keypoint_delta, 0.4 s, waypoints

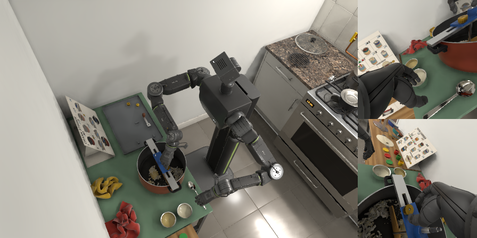R 25 1417 693, 0 100 0, -43 0 -91, 19, tips 12 18 104, 13 62 105, 5 36 62, -8 34 55, -18 33 50. L 221 1497 534, -11 97 21, 88 0 48, 35, tips 13 -15 105, 18 -63 105, 3 -63 105, -10 -64 102, -24 -66 92. Base. Camera 1620, 5 81 59, 100 -6 0

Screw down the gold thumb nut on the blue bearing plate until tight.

R501499500498499496500499505t500500500i500500500m500500500r500500500l500500500 L500500500504500503496500498t500500499i500500500m500500500r500500500l500500500 B500500500
